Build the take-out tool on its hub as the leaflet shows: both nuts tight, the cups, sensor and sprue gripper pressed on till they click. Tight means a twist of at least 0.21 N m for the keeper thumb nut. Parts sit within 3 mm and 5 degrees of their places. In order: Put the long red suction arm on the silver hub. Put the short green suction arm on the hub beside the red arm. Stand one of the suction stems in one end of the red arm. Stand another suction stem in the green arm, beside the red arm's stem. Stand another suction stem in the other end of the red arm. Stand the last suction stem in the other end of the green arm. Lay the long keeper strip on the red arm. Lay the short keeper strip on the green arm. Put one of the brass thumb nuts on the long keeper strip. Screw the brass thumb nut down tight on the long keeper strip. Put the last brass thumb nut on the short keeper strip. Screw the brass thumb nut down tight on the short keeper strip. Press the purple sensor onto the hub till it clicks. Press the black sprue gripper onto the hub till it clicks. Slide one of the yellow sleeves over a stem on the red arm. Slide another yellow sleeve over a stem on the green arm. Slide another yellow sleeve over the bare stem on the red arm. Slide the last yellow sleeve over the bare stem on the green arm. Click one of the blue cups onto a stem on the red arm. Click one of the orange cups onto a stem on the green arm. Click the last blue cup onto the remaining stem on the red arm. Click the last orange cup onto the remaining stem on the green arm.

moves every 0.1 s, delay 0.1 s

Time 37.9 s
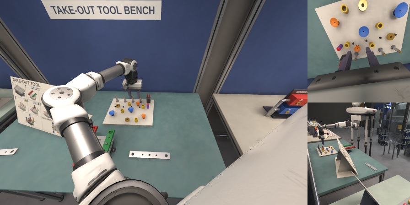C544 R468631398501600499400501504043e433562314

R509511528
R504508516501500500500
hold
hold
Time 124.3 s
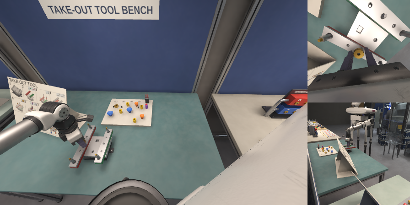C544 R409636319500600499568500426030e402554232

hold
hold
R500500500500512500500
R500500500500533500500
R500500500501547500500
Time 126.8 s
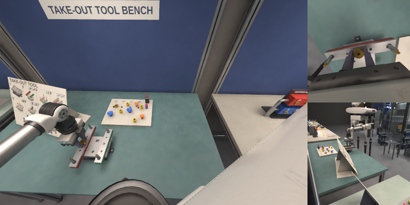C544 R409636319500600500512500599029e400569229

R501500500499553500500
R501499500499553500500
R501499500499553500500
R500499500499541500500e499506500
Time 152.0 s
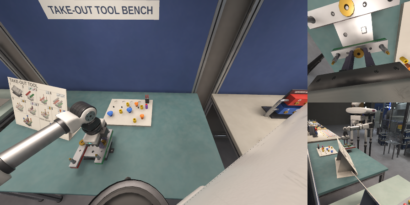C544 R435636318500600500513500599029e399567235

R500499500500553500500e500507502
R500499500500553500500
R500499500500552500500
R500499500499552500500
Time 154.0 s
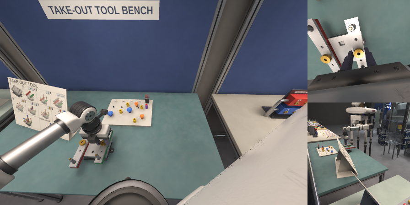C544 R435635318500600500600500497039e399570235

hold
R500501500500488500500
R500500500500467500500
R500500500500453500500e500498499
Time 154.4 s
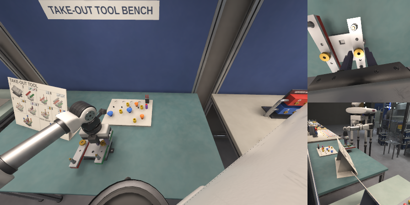C544 R435635318500600500599500511036e399570235

R500500500500448500500
R500500500500447500500
R500500500500447500500
R501500500500447500500e500498500
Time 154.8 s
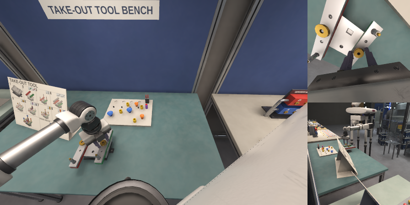C544 R435635318500600500563500578036e399568235

R501500500500447500500
R500500500500448500500
R500500500500448500500
R500500500500447500500
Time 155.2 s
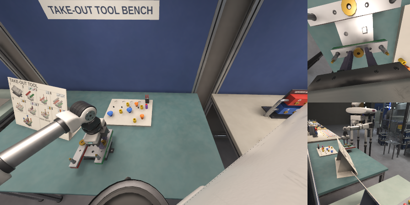C544 R435635318500600500489500599036e399567235

R500500500500447500500
R500500499500447500500
R500500500500447500500e501496501
R500500500500447500500
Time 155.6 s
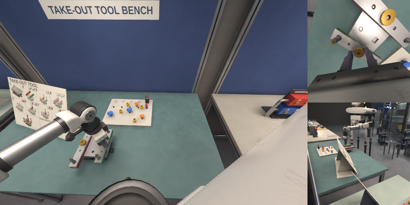C544 R435635318500600500421500561036e399564236

R500500500500448500500
R500500500500448500500
R500500500500447500500e501496501
R500500500500447500500
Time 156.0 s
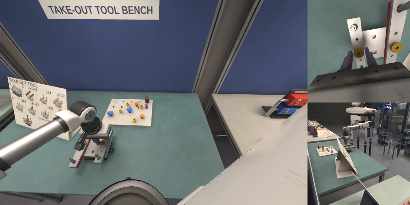C544 R435635318500600500401500487036e400561236

R500500500500447500500
R500500500500447501500
R500500500500447501500
R500500500500448500500
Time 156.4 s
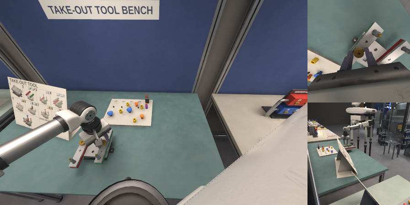C544 R435635318500600500441500420036e400558236

R500500500500448500500e501495500
R500500500500447500500
R500500500500447500500
R500500499500459500500
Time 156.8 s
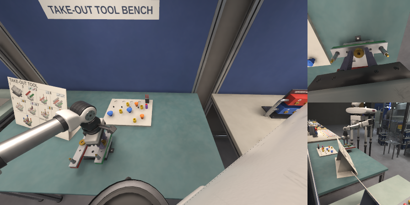C544 R435635318500600500516500401036e401555237

R500500500500480500500
hold
hold
hold
hold
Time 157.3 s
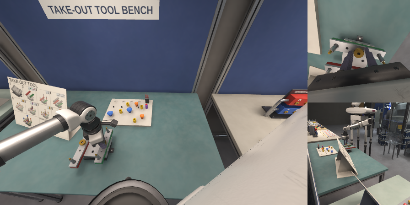C544 R435635318500600500542500409036e402553237

hold
hold
R500501500
hold
hold
hold
R500500500500500500464
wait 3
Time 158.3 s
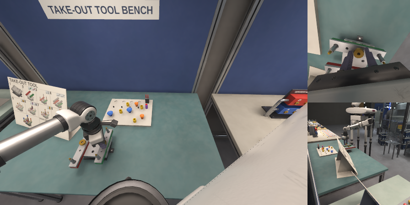C544 R435635318500600500542500409036e402553237

hold
hold
R500500500500512500500
R500500500500533500500
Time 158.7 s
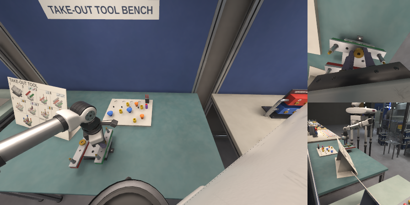C544 R435635318500600500540500408029e402553237

R500500500500548500500
R500500500500552500500
R500500500500552500500e497511498
R500500500500553500500
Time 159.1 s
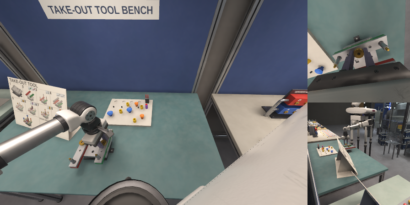C544 R435635318500600500472500404029e401556237

R500499500500553500500
R500499500500553500500
R500499500500553500500
R500499500500553500500
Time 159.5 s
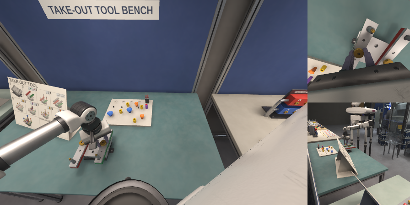C544 R435636318500600500412500453029e400559236

R500499500500553500500
R500499500500553500500
R500499500500553500500e499509500
R500499500500553500500
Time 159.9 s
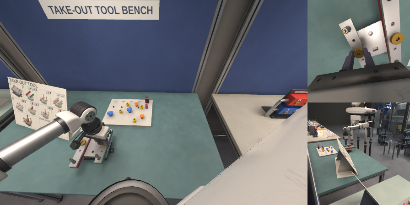C544 R435636318500600500405500531029e400562236

R500499500500552500500
R500499500500552500500
R501499500499553500500
R501499500499553500500
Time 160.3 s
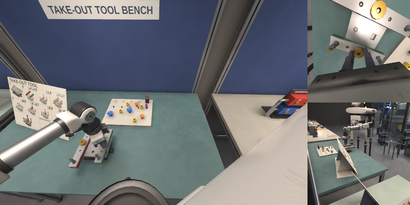C544 R435636318500600500455500589029e399565235

R501499500500553500500
R500499500500553499500
R500499500499553500500
R500499500500553500500
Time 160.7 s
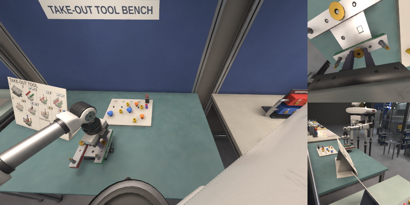C544 R435636318500600500532500595029e399567235

R501499500500553500500
R501499500500553500500e499506499
R500499500500553500500
R500499500500553500500
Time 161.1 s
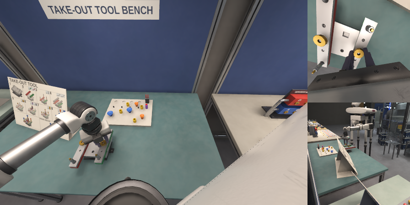C544 R435636318500600500590500543029e399569235

R500499500500541500500
R500499500500520500500
hold
hold
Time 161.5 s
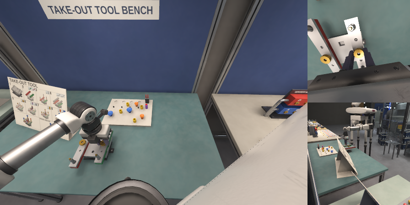C544 R435636318500600500600500497029e399570235

hold
hold
hold
R500498500
hold
hold
R500498500500500500510
R500498500500500500507
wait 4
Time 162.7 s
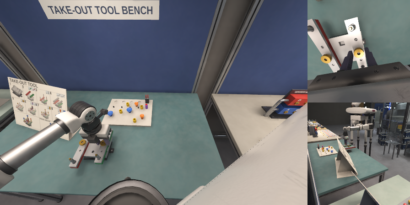C544 R435635318500600500600500497036e399570235

R500500500500488500500
R500500500500467500500
R500500500500452500500
R500500500500448500500e500499500
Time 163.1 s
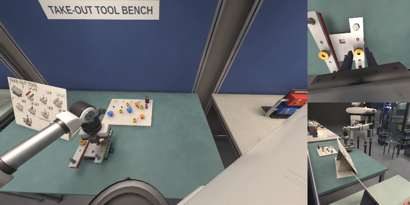C544 R435635318500600500598500520036e399569235

R500500500500447500500
R500500500500447500500
R500500500500447500500
R500500500500447500500
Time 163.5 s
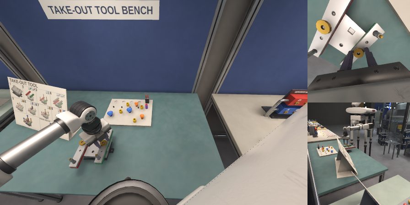C544 R435635318500600500555500584036e399568235

R500500500500448500500
R501500499500448500500
R501500499500447500500
R500500500500447500500e500499500
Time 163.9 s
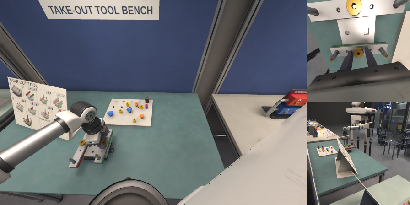C544 R435635318500600500479500598036e399565236

R500500500500447500500
R500500500500447500500
R500500500500447500500
R500500500501448500500
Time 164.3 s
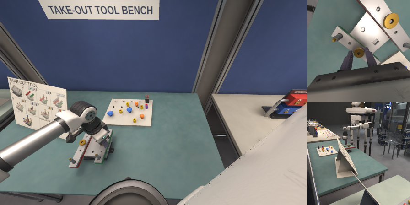C544 R436635318500600499415500553036e399564236

R500500500501448500500
R500500500500447500500
R500500500500447500500
R500500500500447500500
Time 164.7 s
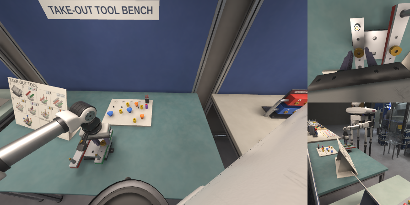C544 R435635318500600500403500477036e400561236

R500500500500447500500e501495501
R500500500500447500500
R500500500500448500500
R500500500500448500500
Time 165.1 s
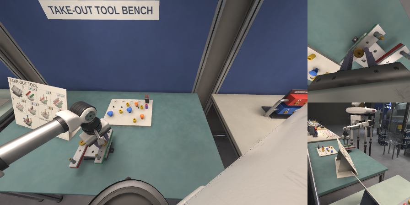C544 R435635318500600500449500414036e400558236

R500500500500447500500
R500500500499447500500
R500500500499459500500e501495502
R500500500500480500500
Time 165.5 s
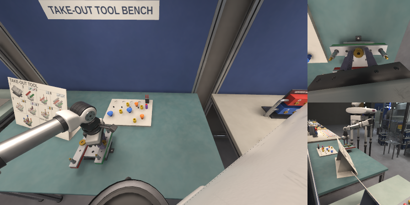C544 R435635318500600500525500403036e401554237

hold
hold
hold
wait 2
R500501500
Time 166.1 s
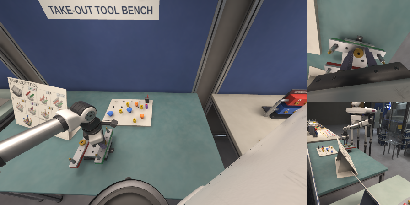C544 R435635318500600500542500409036e401553237

hold
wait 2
R500500500500500500464
hold
hold
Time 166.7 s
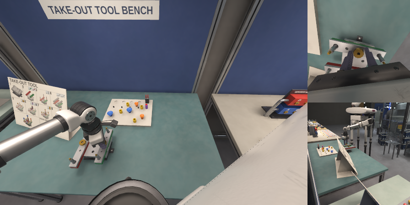C544 R435636318500600500542500409036e401554237

hold
hold
hold
R500500500500512500500
R500500500500533500500
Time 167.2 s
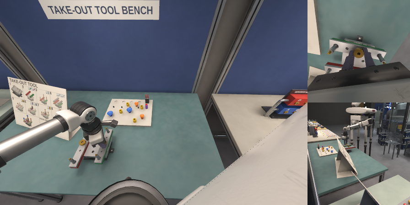C544 R435636318500600500540500408029e401554237

R500500500500547500500
R500500500500552500500
R500500500500553500500
R500500500500553500500
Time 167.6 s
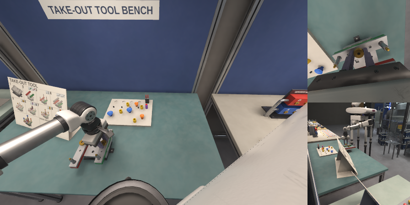C544 R435636318500600500472500404029e401556237

R500500500500553500500
R500500500500553500500e498511499
R500500500500553500500
R500500500500553500500
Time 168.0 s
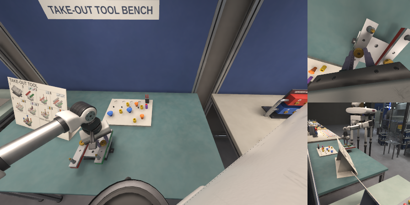C544 R435636318500600500412500453029e400559236

R500500500500553500500
R500500500500553500500
R501500500500552500500
R501500500500552500500
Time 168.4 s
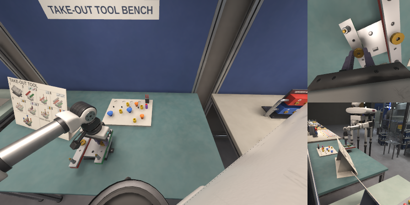C544 R435636318500600500405500531029e400562236

R500500500500553500500
R500500500500553500500
R500500500500553500500
R501500500500553500500e499507500
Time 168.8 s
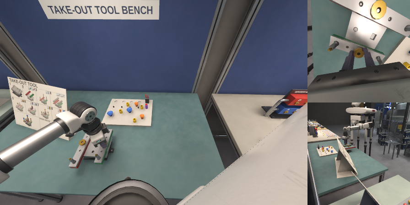C544 R435636318500600500455500589029e399564235

R501500500499553500500
R501500500499553500500
R500500500500553500500
R500500500500553500500
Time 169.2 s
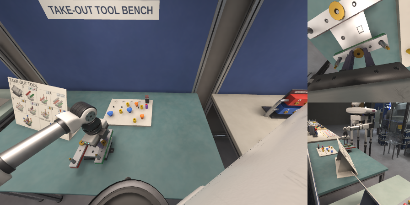C544 R435636318500600500532500595029e399567235

R501500500500553500500
R501500500499553500500e499507502
R501500500499553500500
R500500500500553500500
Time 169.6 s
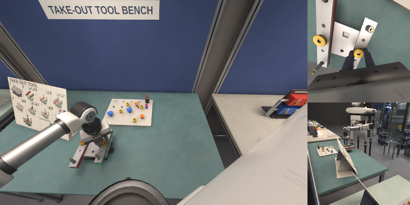C544 R435636318500600500590500543029e399569235

R500500500500541500500
R500499500500519500500
R501499500500505500500
hold
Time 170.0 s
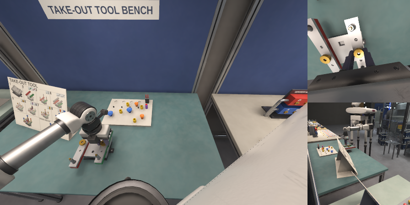C544 R435636318500600500600500497029e399570235

hold
R500499500500500500510
R500499500500500500507
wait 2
R500500500
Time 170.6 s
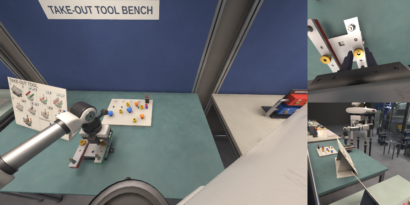C544 R435636318500600500600500497039e399570235

hold
R500501500500488500500
R500500500500467500500
R500500500500452500500
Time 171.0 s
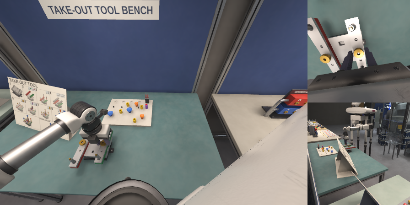C544 R435636318500600500600500504036e399570235

R500500500500448500500
R500500500500447500500
R500500500500447500500
R500500500500447500500e500499500
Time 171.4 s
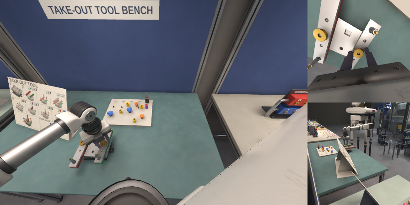C544 R435636318500600500570500571036e399568235

R500500500500447500500
R500500500500447500500
R500500500500448500500
R500500500500448500500
